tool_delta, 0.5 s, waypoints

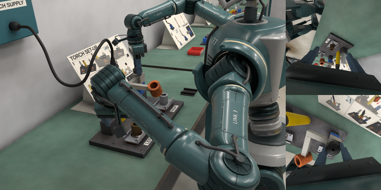R -51 417 1152, 1 100 0, -21 0 98, 40. L -76 394 671, 7 82 57, -99 0 11, 89. Base. Camera 1460, -3 42 91, 100 7 0

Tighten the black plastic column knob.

R503500500500501587495 L501501500500500500500
